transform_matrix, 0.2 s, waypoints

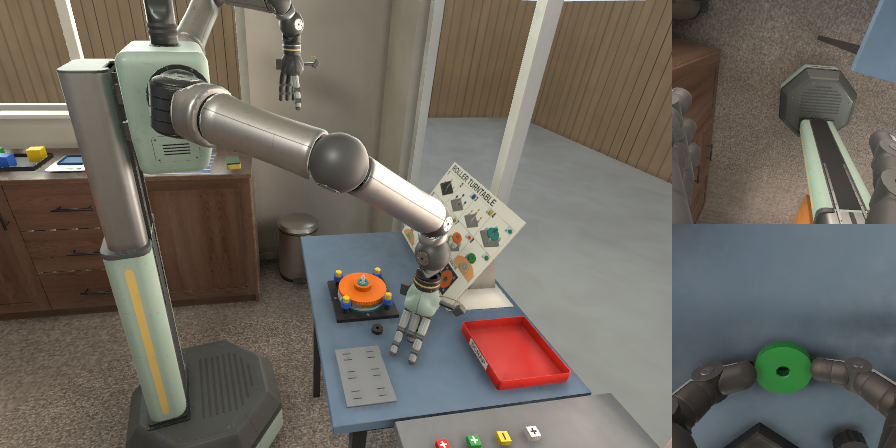R 544 -468 2, -1 0 -100, -77 -64 1, 35, tips 0 -28 129, 23 101 130, 0 25 131, -23 99 132. L 420 269 415, 0 0 -100, 0 -100 0, 126, tips 0 76 145, 23 -74 147, 0 -74 147, -23 -74 147. Base. Camera 91 -1064 696, 31 82 -48, 94 -34 4
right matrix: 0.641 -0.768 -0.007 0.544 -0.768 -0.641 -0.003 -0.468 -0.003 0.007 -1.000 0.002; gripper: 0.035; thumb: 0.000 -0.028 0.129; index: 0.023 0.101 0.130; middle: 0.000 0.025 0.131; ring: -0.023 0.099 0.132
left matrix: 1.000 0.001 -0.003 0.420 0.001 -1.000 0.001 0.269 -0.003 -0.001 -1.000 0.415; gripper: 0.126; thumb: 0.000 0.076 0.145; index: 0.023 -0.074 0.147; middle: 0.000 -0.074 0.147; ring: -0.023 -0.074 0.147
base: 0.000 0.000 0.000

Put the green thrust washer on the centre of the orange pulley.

right matrix: 0.641 -0.768 -0.008 0.545 -0.768 -0.641 -0.003 -0.468 -0.003 0.007 -1.000 0.004; gripper: 0.020; thumb: 0.000 -0.024 0.127; index: 0.023 0.095 0.135; middle: 0.000 0.018 0.128; ring: -0.023 0.092 0.137
left matrix: 1.000 0.001 -0.001 0.420 0.001 -1.000 0.000 0.269 -0.001 0.000 -1.000 0.415
